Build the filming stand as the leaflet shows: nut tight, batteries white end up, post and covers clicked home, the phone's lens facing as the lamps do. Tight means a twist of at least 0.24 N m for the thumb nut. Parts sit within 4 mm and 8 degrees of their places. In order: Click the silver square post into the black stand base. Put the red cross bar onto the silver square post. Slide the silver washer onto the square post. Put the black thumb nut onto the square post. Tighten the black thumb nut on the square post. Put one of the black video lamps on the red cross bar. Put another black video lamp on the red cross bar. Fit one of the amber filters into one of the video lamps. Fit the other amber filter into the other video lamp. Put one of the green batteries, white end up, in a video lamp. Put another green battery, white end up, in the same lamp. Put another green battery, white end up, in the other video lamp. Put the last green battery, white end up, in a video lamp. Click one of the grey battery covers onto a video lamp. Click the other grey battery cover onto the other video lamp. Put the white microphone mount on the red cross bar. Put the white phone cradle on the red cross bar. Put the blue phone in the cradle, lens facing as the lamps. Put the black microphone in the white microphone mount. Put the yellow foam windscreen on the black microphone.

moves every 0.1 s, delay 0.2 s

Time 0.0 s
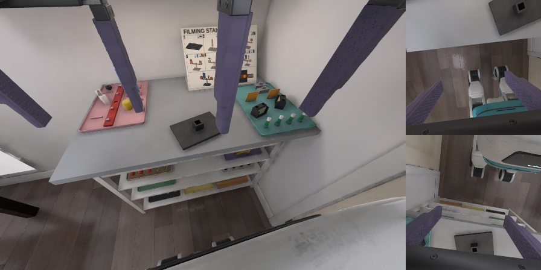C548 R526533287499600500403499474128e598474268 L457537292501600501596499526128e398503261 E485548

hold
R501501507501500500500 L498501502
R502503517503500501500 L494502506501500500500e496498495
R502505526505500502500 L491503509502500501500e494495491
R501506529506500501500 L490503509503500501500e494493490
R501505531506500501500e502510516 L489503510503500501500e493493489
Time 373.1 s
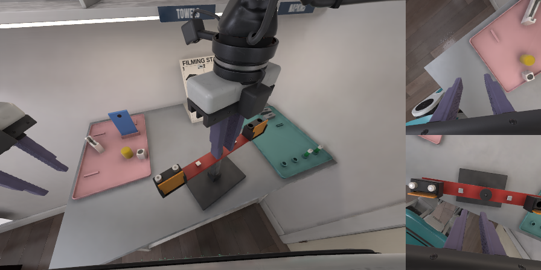C548 R515563293499600501581500559025e589495287 L414579281500600501512499599045e365533230 E497548

R537502513
R537502514500501499500
R540504513
R541506512
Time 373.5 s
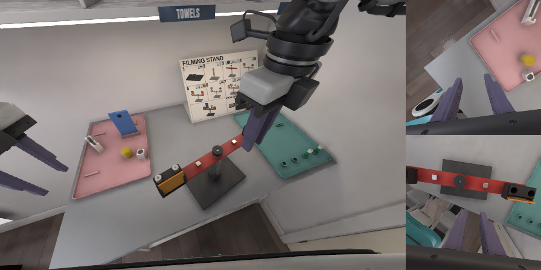C548 R533563298499600501581500558025e605500282 L414579281500600501512499599045e365533230 E497548

R541508514e525515482
R540509515
R539509515
R539510514
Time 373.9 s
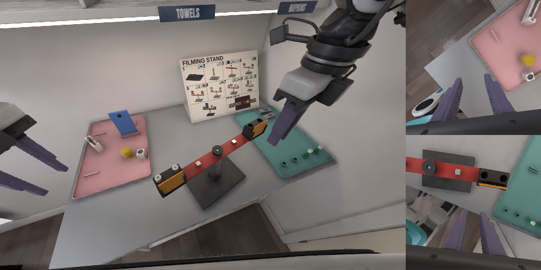C548 R551566304500600501582500558025e617507274 L414578281500600501512499599045e365533230 E497548

R536510513500500499500
R534510512
R534510512
R535512512e511509486
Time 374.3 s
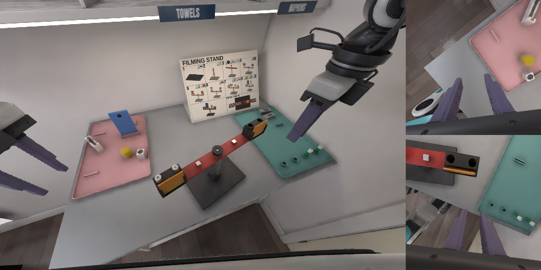C548 R567571310500600501582500558025e626515267 L414578281500600501512499599045e365533230 E497548

R536514513
R536515515
R537518515
R537520515
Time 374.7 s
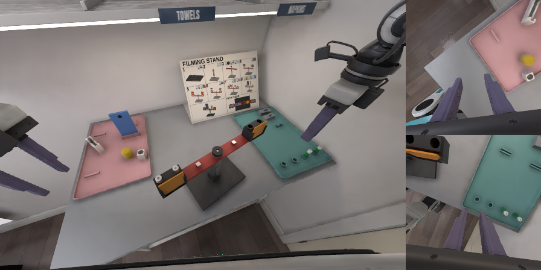C548 R583577316500600501581500558025e631521261 L414579281500600501512499599045e365533230 E497548

R534522513
R530523512
R525523512
R522524511
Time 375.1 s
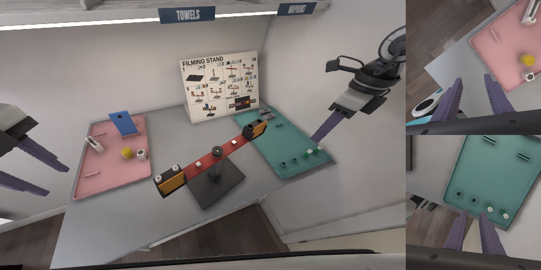C548 R598586322500600501582500558025e634526257 L414579281500600501512499599045e365533230 E497548

R519523508
R516521505
R511520503
R507520502
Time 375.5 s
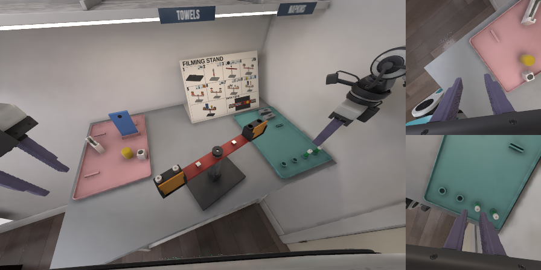C548 R608597326500600501582500558025e634529257 L414579281500600501512499599045e365533230 E497548

R504520502
R501520501
R500512501
R500504500
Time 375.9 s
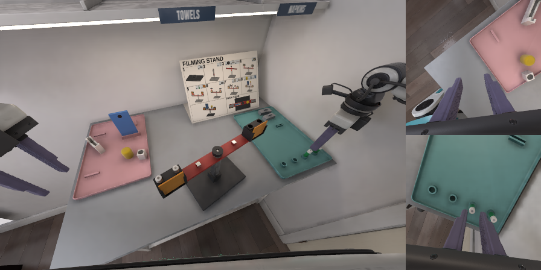C548 R611606327500600501582499558025e634531257 L414579281500600501512499599045e365533230 E497548

hold
hold
hold
hold
hold
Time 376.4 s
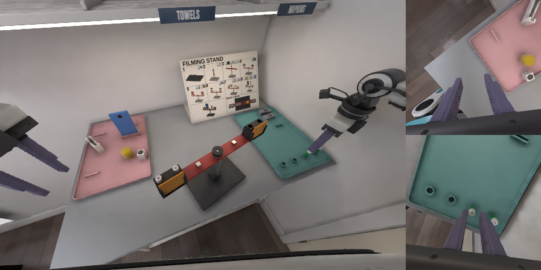C548 R610608327500600501582499558025e634532257 L414579281500600501512499599045e365533230 E497548

R499502500
R499505499499501500500
R498506499
R498506500
R499507500
R500508499
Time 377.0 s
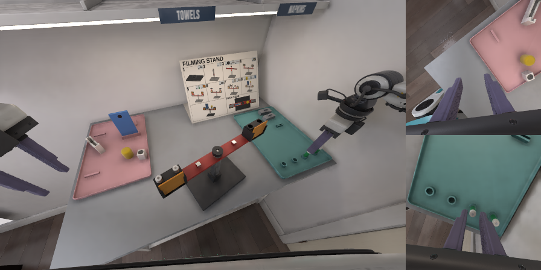C548 R610609327500600500582500557025e634532257 L414579281500600501512499599045e365533230 E497548

R500507499
R499506499
hold
R500501500
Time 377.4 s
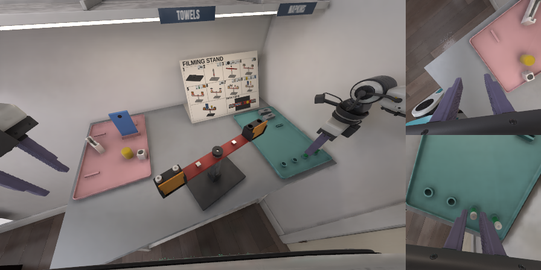C548 R610613327500600500582500557025e634533258 L414579281500600501512499599045e365533230 E497548

hold
hold
R500500500500500500493
Re499496501
hold
